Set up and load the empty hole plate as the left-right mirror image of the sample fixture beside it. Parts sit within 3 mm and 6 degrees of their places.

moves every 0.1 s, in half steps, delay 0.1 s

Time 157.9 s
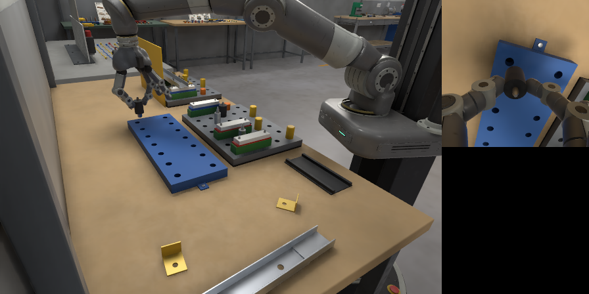C529 R436578467503600503573496568023t500475675i530600674m500522677r470600674e531502443

R593476499500516498500i500496501r500497501
R601480499500518498500
R603480499500518498500
R605482500500518498500
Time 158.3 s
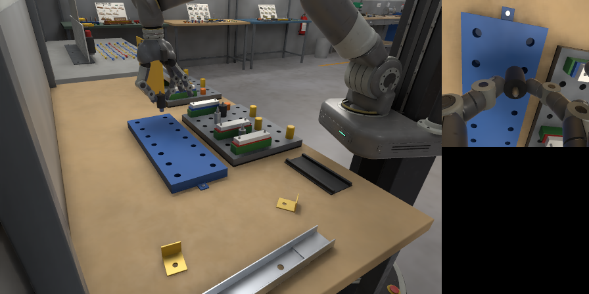C529 R456573467503600502581496559023t500475675i530595676m500522677r470595676e547483436

R605482502500518498500
R605484500501516496500
R608484498501516496500
R608482498501518496500
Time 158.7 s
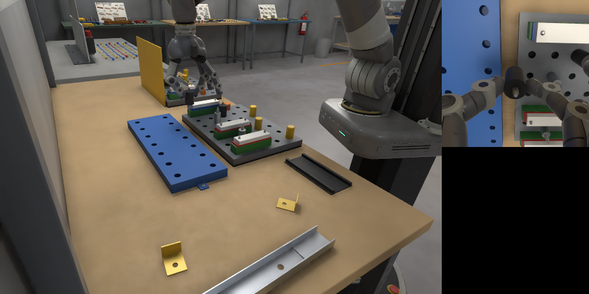C529 R477570467503600502587497549023t500475675i530594676m500522677r470595676e566468434

R605480500500518498500
R603486499500518498500
R601496499501518496500
R583526498501514496500
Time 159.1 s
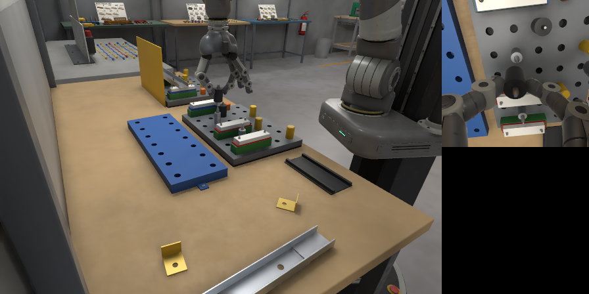C529 R504566467503600501594497535023t500475675i530594676m500522677r470595676e588457441

R556560498500512498500
R530574497
R510568494
R503542497
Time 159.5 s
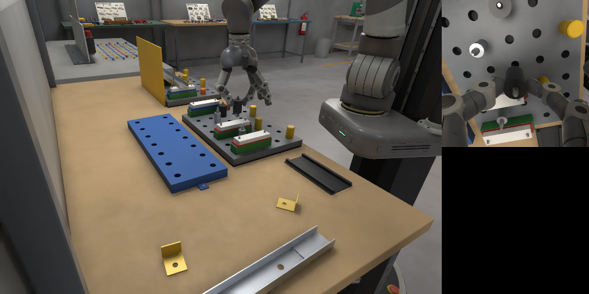C529 R517577466504600501596496527023t500475675i530594676m500522677r470595676e595454445

R500514500
hold
hold
hold
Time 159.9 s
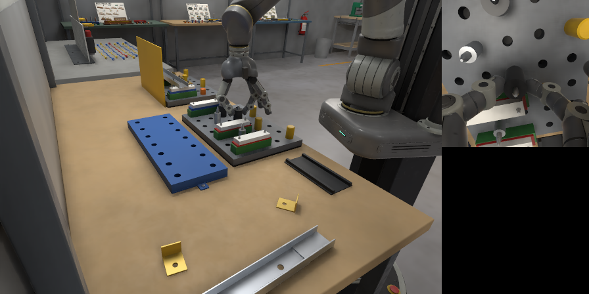C529 R518583466504600501596495527023t500475675i530594676m500522677r470595676e591456442

hold
R501498502500500502500
R501498502497500503500
R501506502
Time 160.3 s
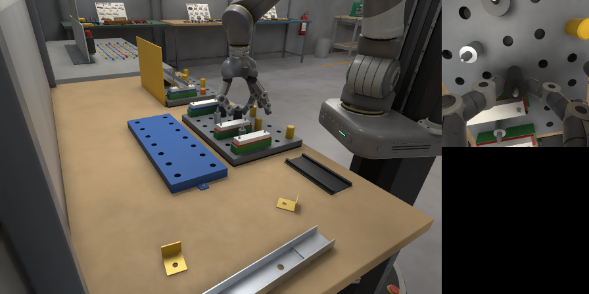C529 R518583466504600501596496527023t500475675i530594676m500522677r470595676e592456442

R502512500
R500510498
hold
hold
